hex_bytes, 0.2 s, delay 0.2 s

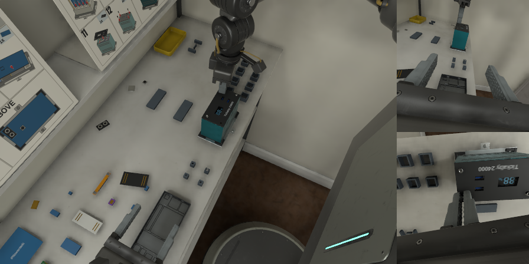R 86 621 520, -1 100 1, -30 1 -95, 5. L -79 602 137, 45 14 88, 89 0 -46, 84. Base. Camera 1585, 2 86 51, 100 -2 0

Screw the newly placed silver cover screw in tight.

801804800800800800D0D8008008008008008003CE800800800
